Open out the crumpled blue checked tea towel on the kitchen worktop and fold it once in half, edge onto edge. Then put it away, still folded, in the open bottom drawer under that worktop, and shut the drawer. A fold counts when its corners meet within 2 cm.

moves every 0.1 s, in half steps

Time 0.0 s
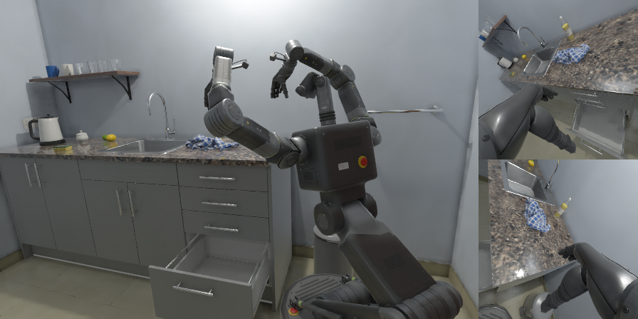C514 R548510599500600500457500590096t515488623i521606624m504606625r487607622l472604602e626493605 L479519549500600500543500410096t515512623i521394624m504394625r487393622l472396602e487521468

R503498500 L503498500
R504492499 L504492499
R504478496501500501500e493490501 L504478496501500501500e499486496
R506462492e490476501 L506460495e499466490
R506446492501500501500e490462498 L505444493e501448489
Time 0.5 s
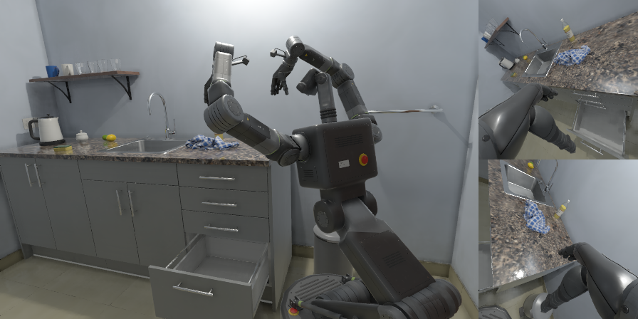C514 R549505598499600501457499590096t515488623i521606624m504606625r487607622l472604602e625491605 L479514548499600501543501410096t515512623i521394624m504394625r487393622l472396602e487518467

R506438495e490458492 L504438496e506438492
R503442500e492458491 L504444499e506442492
R503452503e496460493 L503452503e505448490
R501460504e500460494 L500458503e502452490
R500460503e500460494 L500456503e502450490
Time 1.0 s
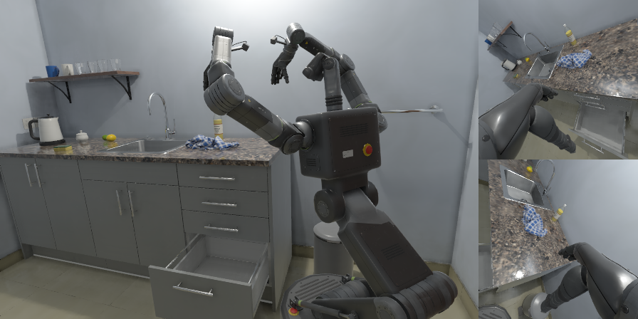C514 R549492597500600501457499590096t515488623i521606624m504606625r487607622l472604602e625481603 L479501547500600500543501410096t515512623i521394624m504394625r487393622l472396602e488503465

R500458503e499458493 L501456504e500450492
R501454504e497458494 L501454504e502448493
R503456506e497460494 L501454504e500448494
R501462507e497462497 L500460506e500452494
R498474507499500499500e499466501 L501472507e495460494
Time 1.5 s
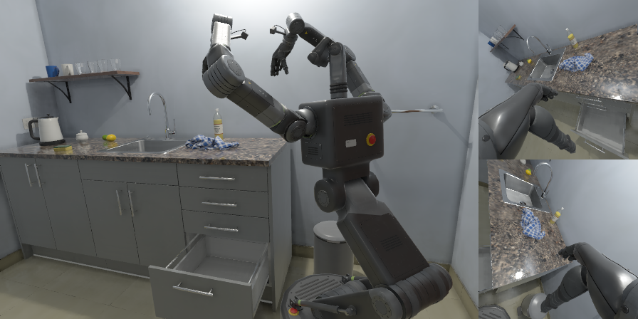C514 R549482598500600501457499590096t515488623i521606624m504606625r487607622l472604602e625472602 L479491548499600501543501410096t515512623i521394624m504394625r487393622l472396602e489490464

R498488507e497482506 L498488507499500499500e492478497
hold
hold
hold
hold
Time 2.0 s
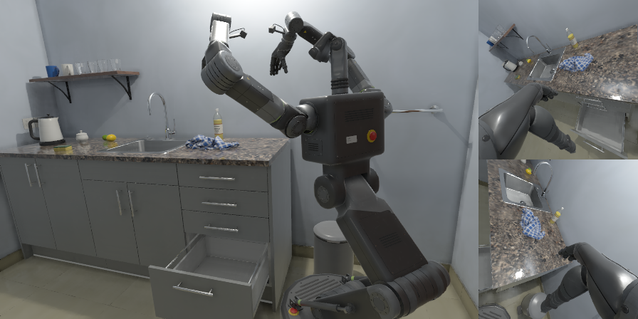C514 R548482599500600500457500590096t515488623i521606624m504606625r487607622l472604602e625469603 L478491549500600500543500410096t515512623i521394624m504394625r487393622l472396602e488487463

hold
hold
L494500500501498499500
L480504499506494497500
L461512495509492495500
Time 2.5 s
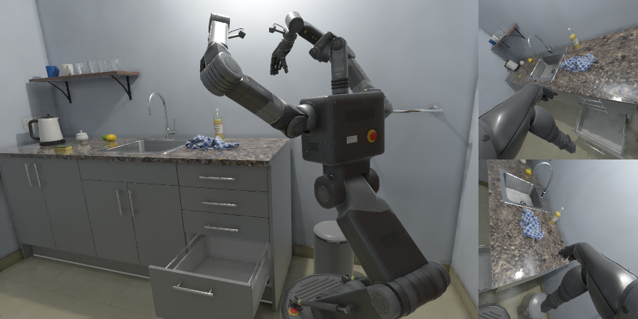C514 R548482598500600500457500590096t515488623i521606624m504606625r487607622l472604602e624469603 L476491548501600502545502411096t515512623i521394624m504394625r487393622l472396602e487488463

L444520495512488492500
L428530495513486488500e472554493
L415540499515482487500e469564496
L408554503516480485500e463576501
L405570514515480484500e458588511
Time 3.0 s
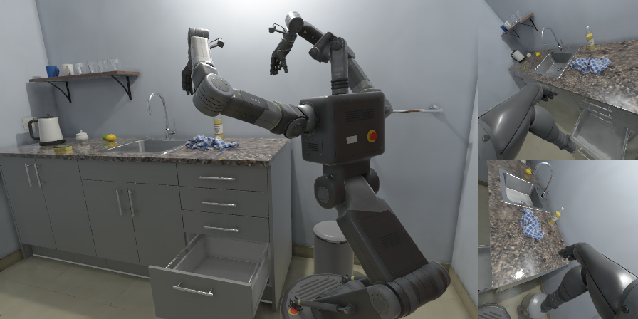C514 R548482598500600500457500590096t515488623i521606624m504606625r487607622l472604602e624469603 L457501548511598516557506418096t515512623i521394624m504394625r487393622l472396602e480503462

L404584525515482484500e457594521
L409602543512484484500e453602538
L419610563509486483500e454602550
L434618585505490485500e454602569
L451620607503492489500e459594586
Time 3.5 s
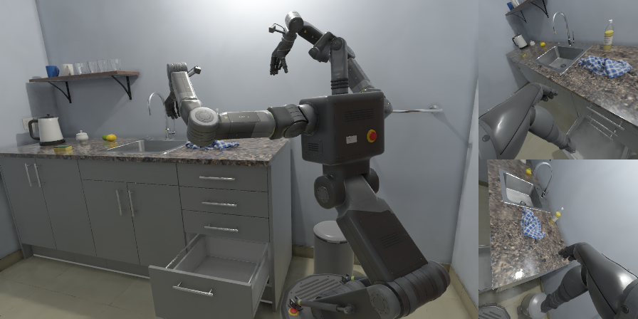C514 R548482598500600500457500590096t515488623i521606624m504606625r487607622l472604602e625469603 L437527562523594526567504426096t515512623i521394624m504394625r487393622l472396602e469526472

L474616626500498494500e467584598
L498606643499502499500e474570611
L518592657496506504500e482556620
L538578663495510510500e490542626
L555560664495512515500e498530629
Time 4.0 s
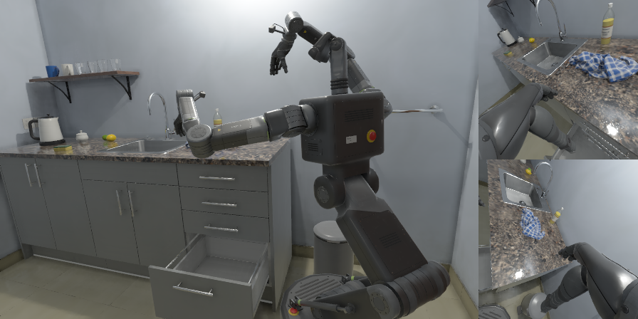C514 R548482599500600500457500590096t515488623i521606624m504606625r487607622l472604602e625469603 L439551598523595522564502423096t515512623i521394624m504394625r487393622l472396602e464543499

L569544659496514520500e506516625
L580526649498516524500e512500619
L583510635497516527500e518492608
L582498620499514528500e522488599
L579490604502514528500e524484586
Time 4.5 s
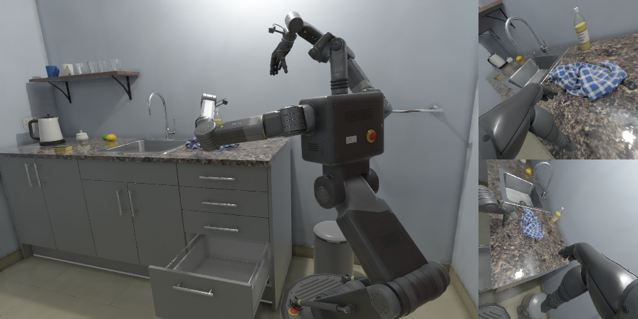C514 R548482599500600500457500590096t515488623i521606624m504606625r487607622l472604602e624469603 L457556631506598517552511415096t515512623i521394624m504394625r487393622l472396602e467543528

L571486587502512526500e524482570
L562484571502512523500e523482560
L550486555503510519500e518486546
L537486537502506514500e514488530
L523492519502504509500
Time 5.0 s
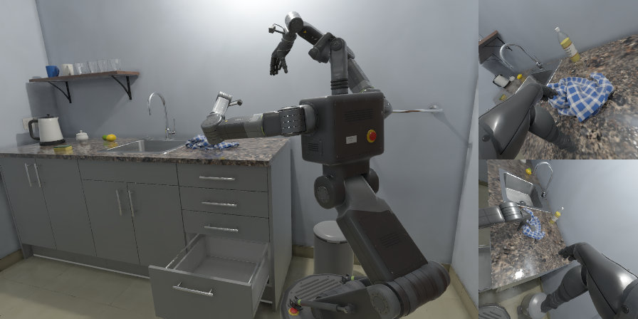C514 R548482599500600500457500590096t515488623i521606624m504606625r487607622l472604602e624469603 L469554646492598518543520412096t515512623i521394624m504394625r487393622l472396602e472539542

hold
hold
hold
L503496500
L503496500
L503500500503506500500t500495501i500505501m500506500r500506500l500504502
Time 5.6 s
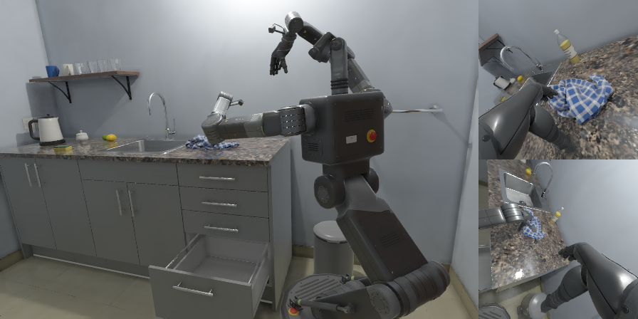C514 R548482599500600500457500590096t515488623i521606624m504606625r487607622l472604602e624469603 L469553647491598519542521412096t515512623i521394624m504394625r487393622l472396602e473539543

L500506500510516502500t500489501i500511501m500511500r500511500l500508504
L496510501517526501500t500489501i500512501m500512500r500512500
L496512501518530499500t500488500i500512500m500512500r500512500l500505502
L496512501518530499500t500488500i500511500m500512500r500512500l501506503
L497514503518530499500t500488500i500511500m500512500r500512500l501510503
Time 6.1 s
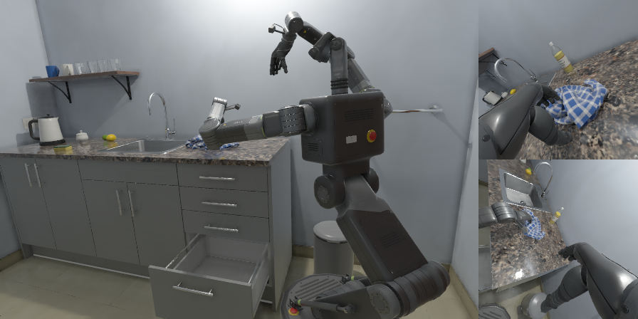C514 R548482599500600500457500590096t515488623i521606624m504606625r487607622l472604602e624469603 L468556648496595531524531408068t515495624i521412626m504411625r488411622l472405607e470544536

L496514504521532500500t500488500i500511500m500512500r500512500l500514502
L496512504521532500500t500489500i500511500m500512500r500512500l500515501
L494512503518530499500t500490500i500507500m500507500r500505500l500512500
L496512504518530499500t500498500i500506500m500505500r500505500l500505500
L494514503518530499500t500498500m500503500r500503500l500503500
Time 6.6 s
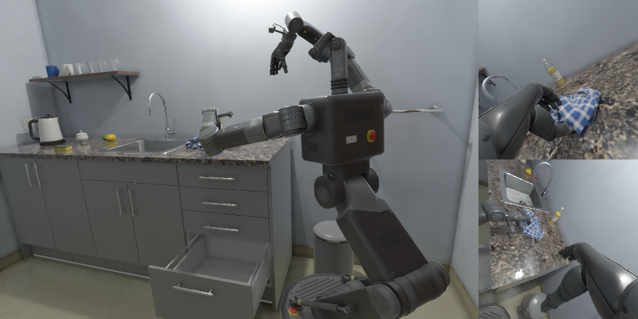C514 R548482599500600500457500590096t515488623i521606624m504606625r487607622l472604602e624469603 L467560649507589545501546411038t515480625i521427626m504427625r488425622l472425609e470550532

L496514504520530501500t500498500m500501500r500503500
L496514504520530501500t501487498i500507499m500503499
L496514504520530501500t500499500i500501500m500501500
L496512504520532501500t500501500i500499500
L497512503520532501500
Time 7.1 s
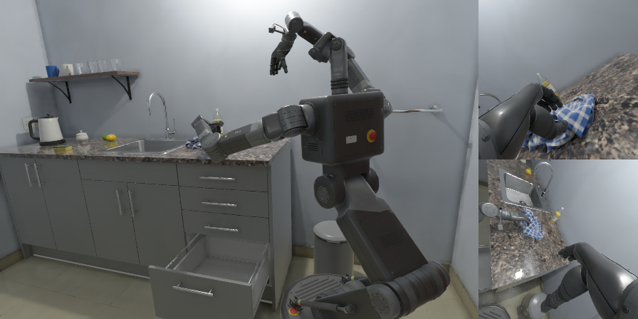C514 R548482599500600500457500590096t515488623i521606624m504606625r487607622l472604602e624469603 L465563651520580556479559422030t515476624i521431625m504429625r488428622l472426609e473557535

L498514504517528501500
L498514504514522501500
L500516506508514500500
L501520504504508502500
L503524506
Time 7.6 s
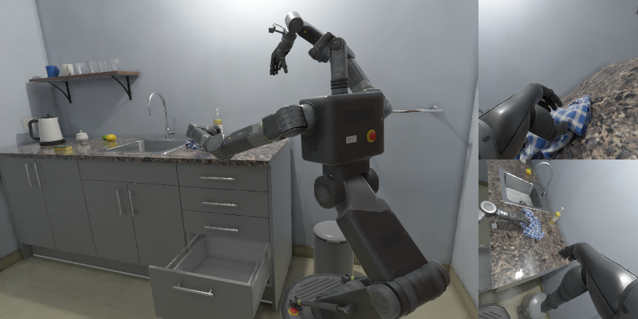C514 R548482599500600500457500590096t515488623i521606624m504606625r487607622l472604602e624469603 L465568652530574560467567433032t515477624i521429625m504429625r488428622l472426609e478559543

L503526506
L503526506
L505526506
L510520508
L515510508
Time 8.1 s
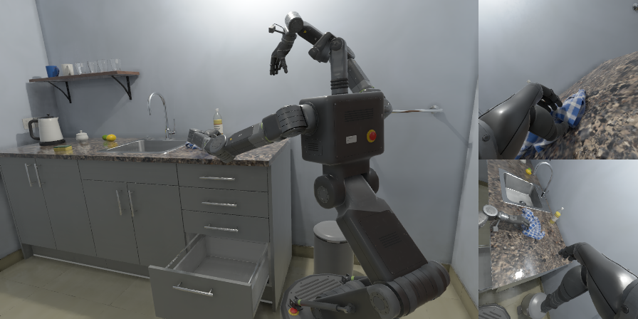C514 R548482599500600500457500590096t515488623i521606624m504606625r487607622l472604602e624469603 L466574654530574560467567433032t515477624i521429625m504429625r488428622l472426609e480561546

L521502508
L524500508
L524500508e499502499
L522500509
L517498506
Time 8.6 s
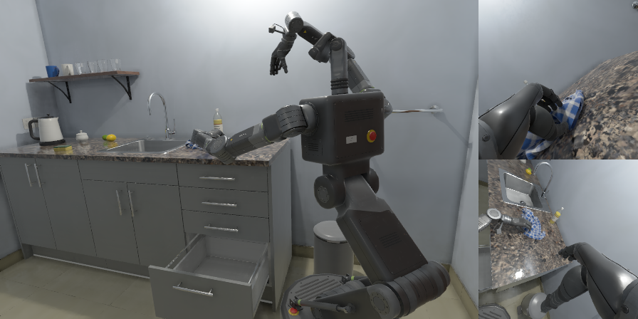C514 R548482599500600500457500590096t515488623i521606624m504606625r487607622l472604602e624469603 L470575656530575560467567433032t515477624i521429625m504429625r488428622l472426609e481562545

hold
hold
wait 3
L506496497
L506494497
hold
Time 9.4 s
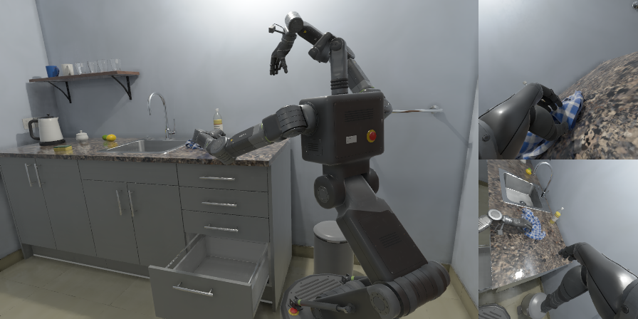C514 R548482599500600500457500590096t515488623i521606624m504606625r487607622l472604602e624469603 L471575657530575560467567433032t515477624i521429625m504429625r488428622l472426609e481562545

hold
hold
hold
L496494496t500503500i500497500m500497500r500497500l500497500
L489492491t500508500i500491500m500492500r500492500l500492500
L484490488t500508500i500492500m500492500
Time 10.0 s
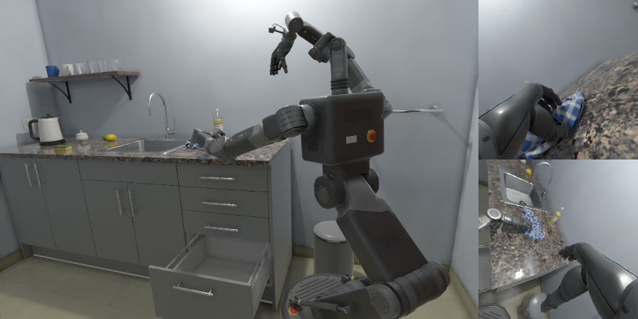C514 R548482599500600500457500590096t515488623i521606624m504606625r487607622l472604602e624469603 L470574656530574560467567433043t515482624i521424626m504424625r488423622l472421609e480562545

L482490486
L484490488
L486490488
L493492493
hold
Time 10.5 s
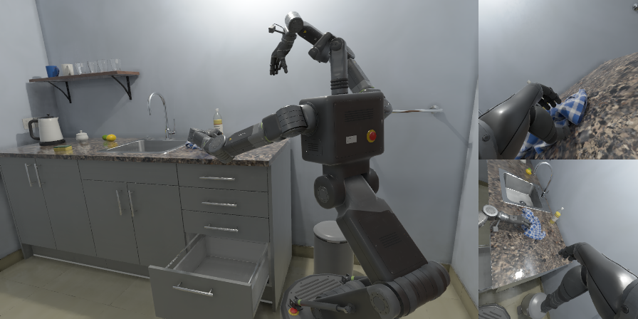C514 R548482599500600500457500590096t515488623i521606624m504606625r487607622l472604602e624469603 L466573654530574560467567433049t515486624i521421625m504421625r488420622l472418609e479560544

hold
hold
L504500504t500505500i500495500m500495500r500495500l501497500
L505502509t500506500i500494500m500494500r500494500l500494500
L505504514r500495500
L505504514
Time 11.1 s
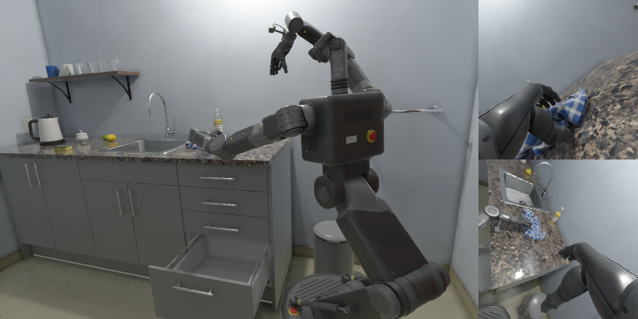C514 R548482599500600500457500590096t515488623i521606624m504606625r487607622l472604602e624469603 L466574656530574560467567433060t515491624i521415626m504415625r488415622l472412609e480560546

L506506513i500499500l500499500
L509504510
L512500510
L517498509
L519498509
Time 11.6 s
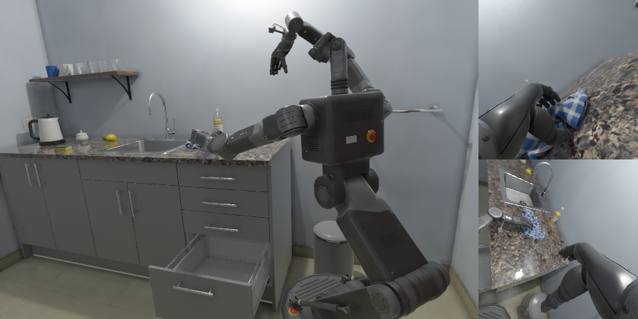C514 R548482599500600500457500590096t515488623i521606624m504606625r487607622l472604602e624469603 L468575659530574560467567433061t515491624i521415626m504415625r487414622l472412609e482559549

L521498508
L521498508
L520498507t500501500
hold
hold
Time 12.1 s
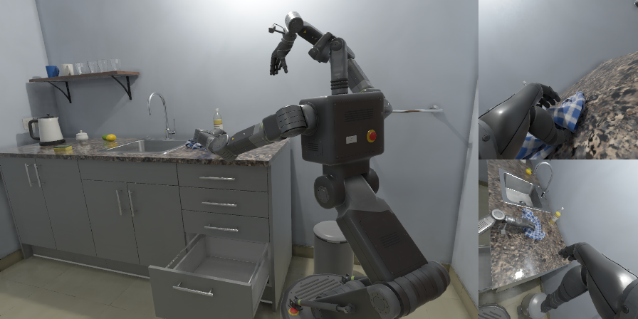C514 R548482599500600500457500590096t515488623i521606624m504606625r487607622l472604602e624469603 L472575660530575560467567433061t515491624i521415626m504415625r488414622l472412609e483561549

hold
L507498502
L511498503
L515498505
L514498506
L514498506
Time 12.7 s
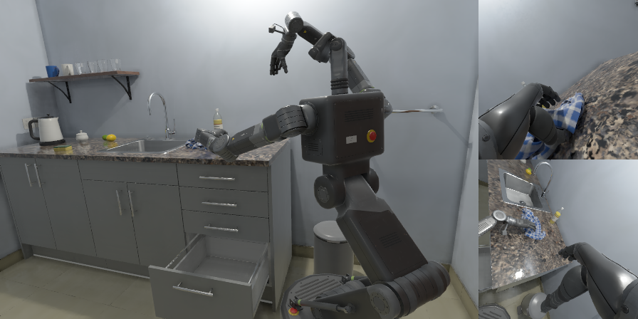C514 R548482599500600500457500590096t515488623i521606624m504606625r487607622l472604602e624469603 L474575661530575560467567433061t515491624i521415626m504415625r488414622l472412609e483561550

L513498505
L510498502
Lt500502501
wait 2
Lt501502500
Lt501499500i500505500m500505500r500505500l500505500
